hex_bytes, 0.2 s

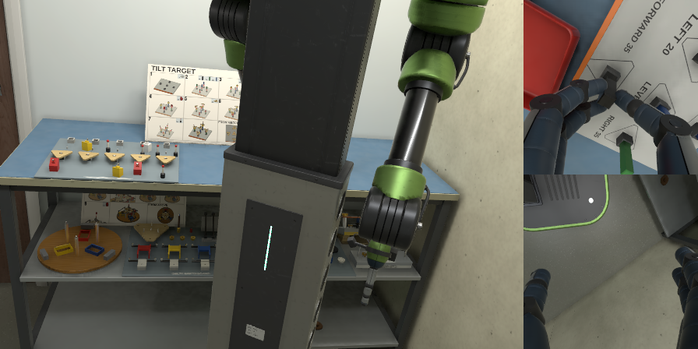R 396 751 1001, 7 98 19, 35 -21 91, 126, tips 0 -75 146, 12 74 147, -12 74 147. L 231 580 1560, 1 100 -4, -56 4 83, 5, tips 0 12 145, 12 -12 147, -12 -10 146. Base. Camera 1509, 5 42 91, 99 -12 0

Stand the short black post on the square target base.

80080080080080080000080080080080080080080080080080F80582180B80D7F1FFF8007F47F980080D7F3800800800800800800
